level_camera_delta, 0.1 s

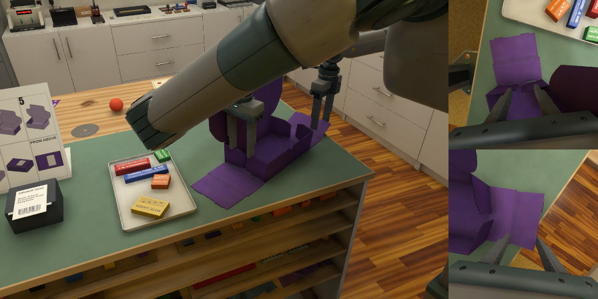R 327 618 1103, -4 100 -4, 68 5 73, 72. L 34 578 883, 0 100 0, -72 0 69, 59. Base. Camera 662, -2 55 84, 100 3 0

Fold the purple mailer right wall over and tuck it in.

R487479489498499500472 L502510498499500499501 B500500500
